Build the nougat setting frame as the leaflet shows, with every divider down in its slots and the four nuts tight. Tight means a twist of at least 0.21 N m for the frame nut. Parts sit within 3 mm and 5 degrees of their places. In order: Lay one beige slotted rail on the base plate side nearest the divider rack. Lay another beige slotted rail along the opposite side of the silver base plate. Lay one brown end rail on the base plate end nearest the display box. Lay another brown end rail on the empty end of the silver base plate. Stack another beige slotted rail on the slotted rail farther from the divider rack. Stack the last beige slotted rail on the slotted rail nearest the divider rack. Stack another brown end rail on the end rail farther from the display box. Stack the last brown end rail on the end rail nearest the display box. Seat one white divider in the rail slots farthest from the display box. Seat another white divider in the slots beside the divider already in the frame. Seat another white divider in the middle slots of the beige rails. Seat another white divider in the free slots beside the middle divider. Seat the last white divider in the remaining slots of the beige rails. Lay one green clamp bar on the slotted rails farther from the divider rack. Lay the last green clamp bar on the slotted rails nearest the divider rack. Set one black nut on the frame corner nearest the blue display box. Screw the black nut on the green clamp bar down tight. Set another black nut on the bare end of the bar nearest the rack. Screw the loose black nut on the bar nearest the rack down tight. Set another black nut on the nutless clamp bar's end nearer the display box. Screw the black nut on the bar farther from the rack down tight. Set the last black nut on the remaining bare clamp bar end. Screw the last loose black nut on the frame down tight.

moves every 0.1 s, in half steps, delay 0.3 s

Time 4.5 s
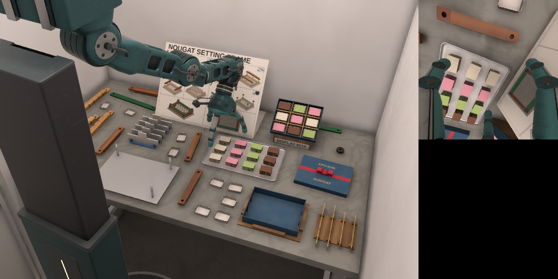C539 R511737552500600500547500588148t500416653i573542653m427542653e479655521

hold
R500500500500494500500t500506500i495497500m505497500
R500500500500484500500t500512500i490494500m510494500
R500500500500468500500t500511500i490494500m510494500
R500500500500450500500t500509500i491495500m509495500
R499500503500438500500t500506500i491495500m509495500
R498494501500432500500t500505500i497498500m503498500
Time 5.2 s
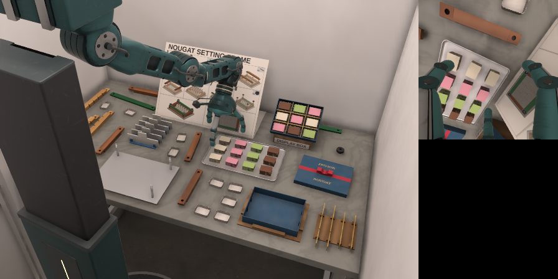C539 R511737552500600500536500593130t500427653i563537653m437537653e478657520

R490488501499430498500t500505500i497498500m503498500
R479484505499428498500t500499500i495497500m505497500
R464478513500428500500t500511501i479488499m521488499
R449474518500428500500t500501500i499499500m501499500
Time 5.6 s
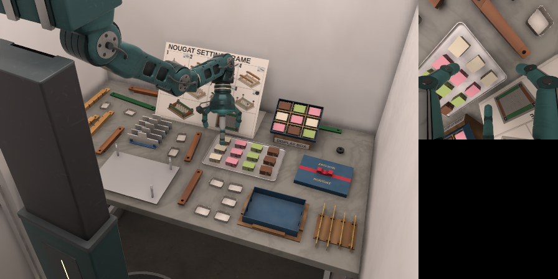C539 R510736552500600500487500599115t500434653i557533653m443533653e470666517

R438472524500428500500t500506500i496498500m504498500
R431472527500428500500t500498499i509505500m491505500
R423470529500430500500
R419468535500430500500
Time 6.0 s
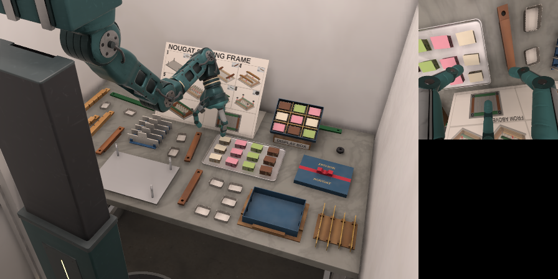C539 R500730556500600500438500578099t500438653i548528653m452528653e458675512

R416470538500430500500
R412476538500430500500
R409482537500432500500
R406486535501432502500
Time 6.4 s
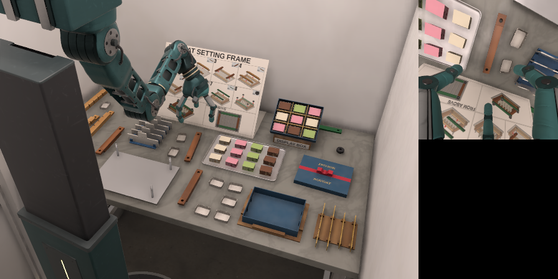C539 R483724563500600500407500536107t500438653i553531653m447531653e447680508

R406490535501430502500
R409494537501430502500
R415496537501428502500
R423500534501428502500
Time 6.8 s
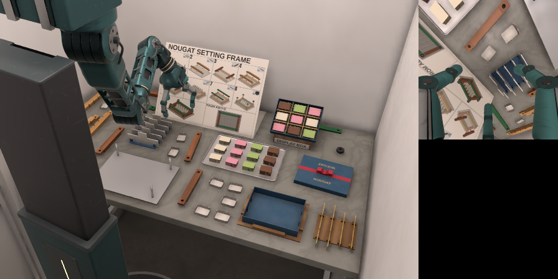C539 R463720571500600500401500485107t500438653i553531653m447531653e438683506

R434500530501430502500
R444500526501430502500
R456500520501432502500
R470500511503436501500
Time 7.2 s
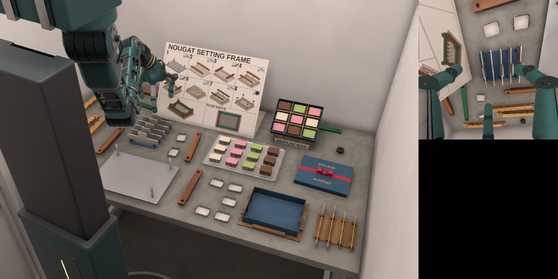C539 R446720578500600499423500436107t500438653i553531653m446531653e433683505

R483500506503448501500
R494500502500464500500
R498500501500480500500
R500500500501492502500
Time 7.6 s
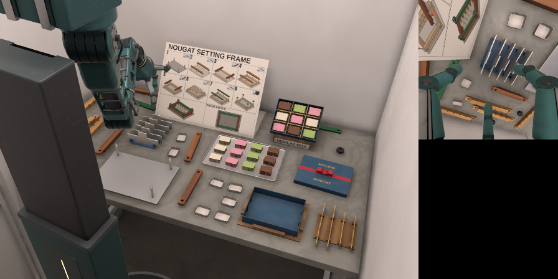C539 R439720581500600500460500408107t500438653i553531653m446531653e433684503

hold
hold
hold
B502500505
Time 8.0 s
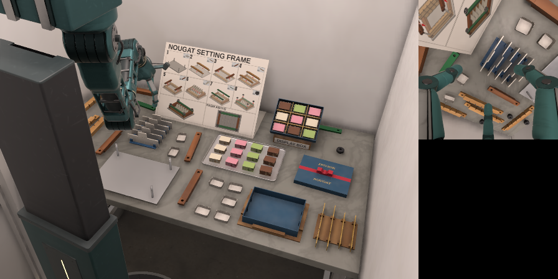C539 R439720582500600500469500405107t500438653i553531653m446531653e433684502

B508500517
B516500533
R499502504 B523501548
B528502560
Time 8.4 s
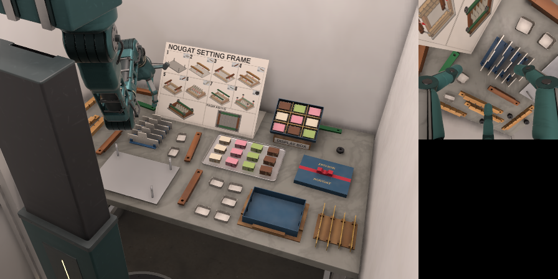C539 R437720582500600500471500404107t500438653i553531653m446531653e433684504

R498502507 B532502567
R496500503 B533502568
B532502568
B530502563
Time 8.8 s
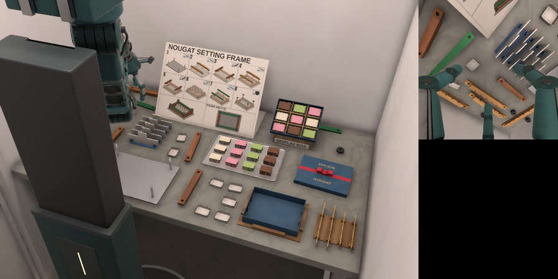C539 R419720594500600500487500401107t500438653i553531653m446531653e428684515

B526501553
B519501539
R502500498 B511501524
R502498496
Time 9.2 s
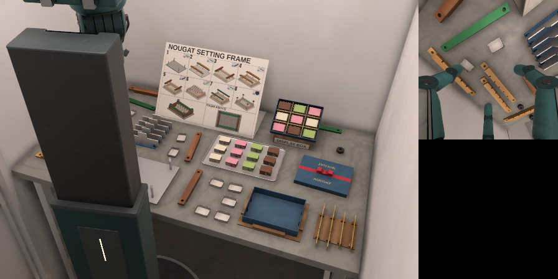C539 R396720602500600500506500400107t500438653i553531653m446531653e421684527

R504496494
hold
hold
hold
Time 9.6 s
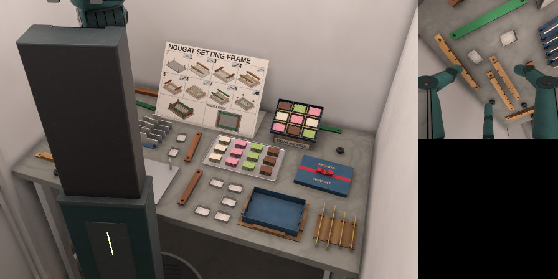C539 R392720603500600500510500401107t500438653i553531653m446531653e419684529

hold
hold
hold
B500500500
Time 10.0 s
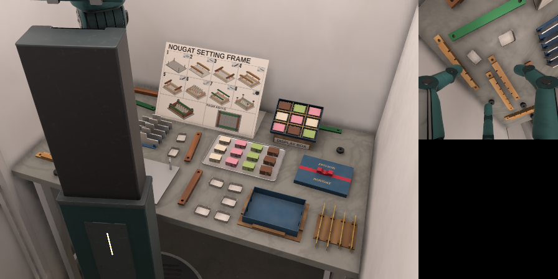C539 R392720603500600500510500401107t500438653i553531653m446531653e419684529

R500506500e500506500
R500522500e500520500
R500538500e500536500
R500548500e500544498
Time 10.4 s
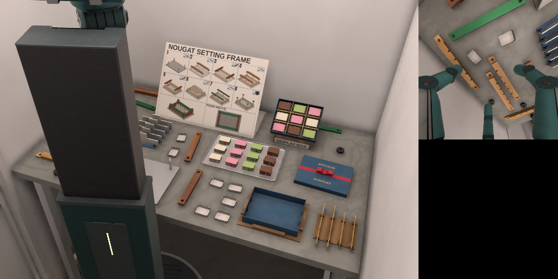C539 R392720603500600500510500401107t500438653i553531653m446531653e419685529

R500552500e502544498
R500546500e500542498
R500540500e500542500
R500530500e500542502
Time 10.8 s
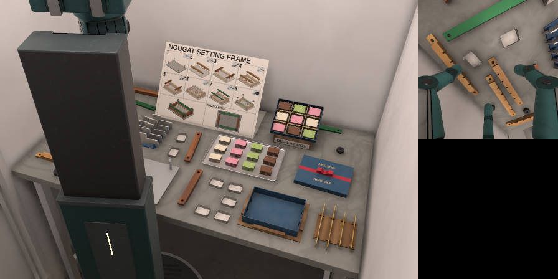C539 R392730603500600500510500401107t500438653i553531653m446531653e419693528

R500516500e500528504
hold
hold
hold
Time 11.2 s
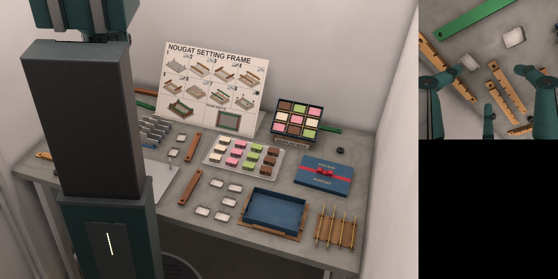C539 R392737603500600500510500401107t500438653i553531653m446531653e419701529

hold
R495500514
R490500529
R482500553
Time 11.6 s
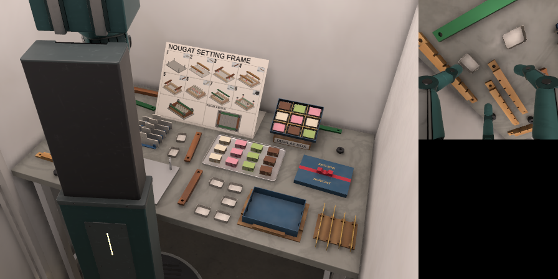C539 R392737603500600500510500401107t500438653i553531653m446531653e419701529

R474502572
R472500584
R472500584
R474502572
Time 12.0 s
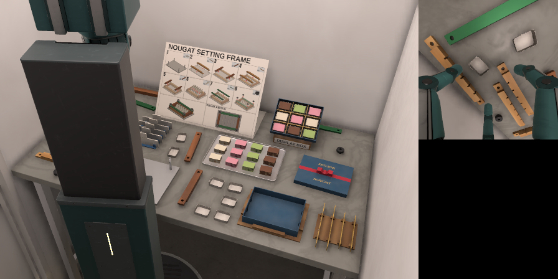C539 R388737614500600500510500401107t500438653i553531653m446531653e416696538

R480506559502502500500
R485510543
R490510529
hold
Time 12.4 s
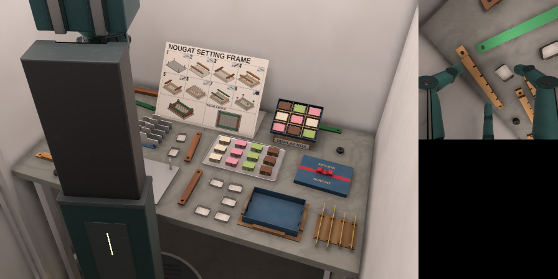C539 R383738629500600499510499400107t500438653i553531653m446531653e410685552

R500502504
hold
hold
R500512498
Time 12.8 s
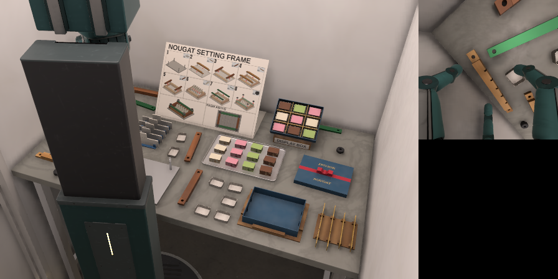C539 R381739633500600500509500400107t500438653i553531653m446531653e409681555

R498524498
R498536500
R500540502
R502536500
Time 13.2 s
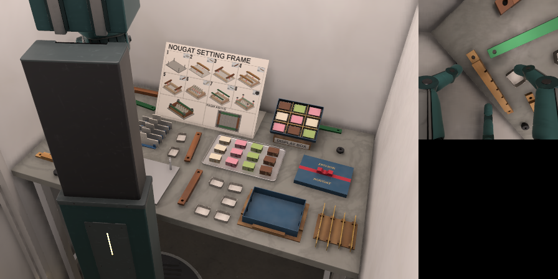C539 R381742633500600500509500400107t500438653i553531653m446531653e409681555

R502526500
R500520500
R498518502
hold
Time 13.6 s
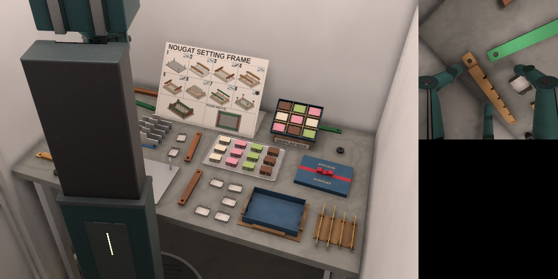C539 R381749633500600500509500400107t500438653i553531653m446531653e408680556

R500504500
hold
hold
Rt500506500i499499500m501499500
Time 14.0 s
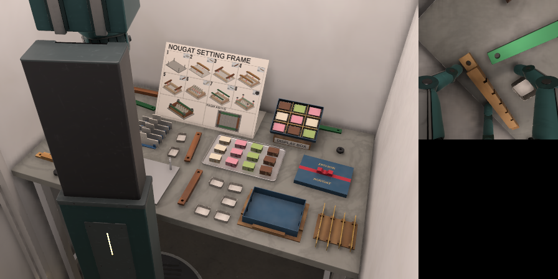C539 R381751633500600500509500400107t500438653i554531653m446531653e408679557

Rt500511500i494496500m506496500
Rt500513500i491495500m509495500
Rt500508500i490494500m510494500
Ri490494500m510494500
R500500500t500503500i490494500m510494500
Rt500508500i490494500m510494500
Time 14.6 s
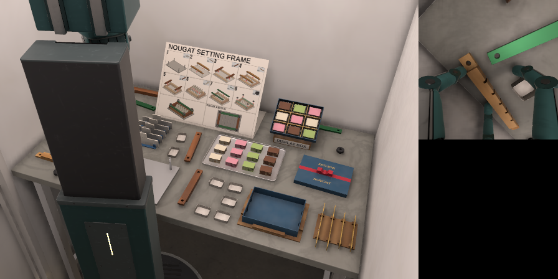C539 R381751633500600500509500400090t500449653i548527653m452528653e408679557

Rt500512500i489494500m511494500
Rt500512500i489494500m511494500
Rt500512500i495497500m510494500
Rt500506500i495497500m505497500
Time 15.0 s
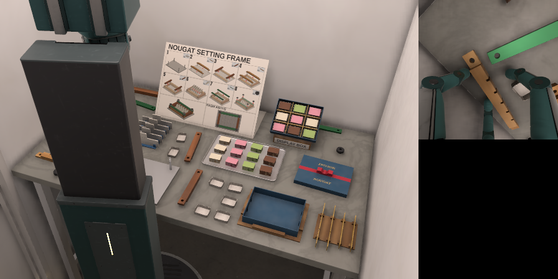C539 R381751633500600500509500400069t500456653i536521653m463521653e408679556

Rt500501499i498499499m502499499
Rt500513495i481489492m518490492
Rt500517494i478487490m522488490
Rt500510497i488493495m512493495
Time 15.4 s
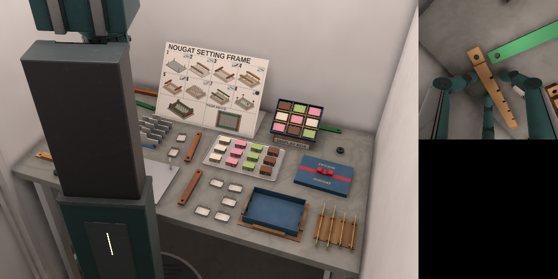C539 R381751633500600500509500400047t500469653i528516653m473516653e408679556

Ri490494496m506496498
hold
R500498500
R500488500
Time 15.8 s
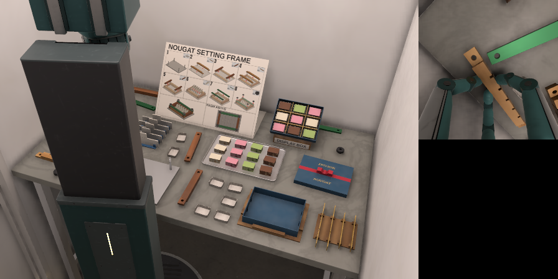C539 R381751633500600500509500400025t500479649i521512650m484509648e408679556

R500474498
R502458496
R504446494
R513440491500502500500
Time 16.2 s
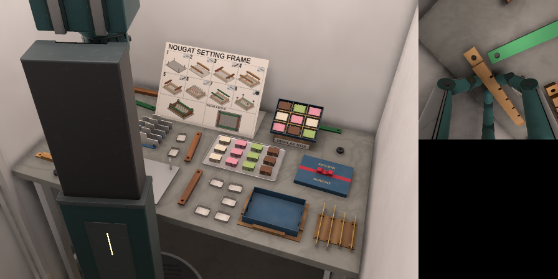C539 R381749633500600500509500400026t500479649i521512650m484509649e408680556

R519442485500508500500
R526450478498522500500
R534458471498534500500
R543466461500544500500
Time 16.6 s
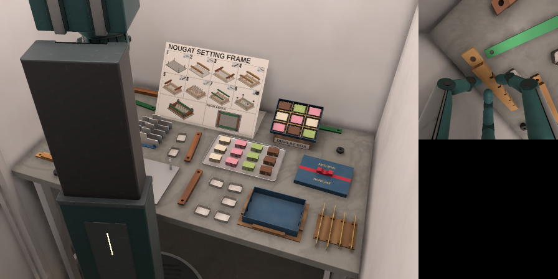C539 R383737631500600501507501400025t500479649i521512651m485508649e410684552

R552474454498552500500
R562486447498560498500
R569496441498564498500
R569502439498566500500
